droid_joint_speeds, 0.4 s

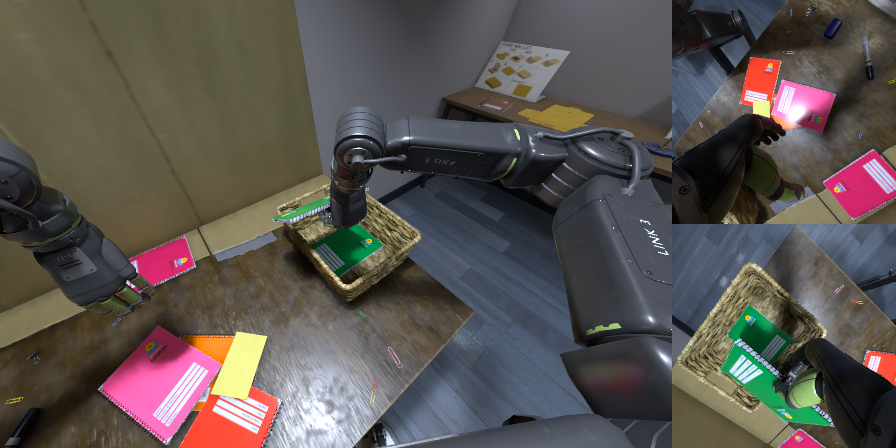R joints 97 31 -88 109 -98 85 46, 500 -60 1007, 72 38 -58, -46 -37 -81, 0, tips 19 39 123, 22 54 126, 4 52 125, -12 50 121, -27 50 108. L joints 95 73 -79 124 -80 102 74, 369 329 1002, 55 22 -80, 74 30 59, 80, tips 15 0 124, 21 -94 125, 4 -95 125, -12 -95 122, -27 -95 107. Torso joints 387. Base. Head -8 46. Camera 101 -9 1357, 69 -10 -72, -14 -99 0

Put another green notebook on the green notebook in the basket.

[-0.19, 0.56, -0.01, 0.03, -0.19, -0.43, -1.02, 1.00, 0.000, 0.000, 0.000, 0.002, 0.003, 0.001, 0.000, 0.000, 0.000, 0.000, 0.000, 0.000, 0.000, 0.000, 0.000, 0.00, 0.02, 0.01, 0.02, 0.00, 0.01, -0.04, 0.17, 0.000, 0.000, 0.000, 0.000, 0.000, 0.000, 0.000, 0.000, 0.000, 0.000, 0.000, 0.000, 0.000, 0.000, 0.000, 0.000, 0.000, 0.000, 0.000, 0.00, 0.00]
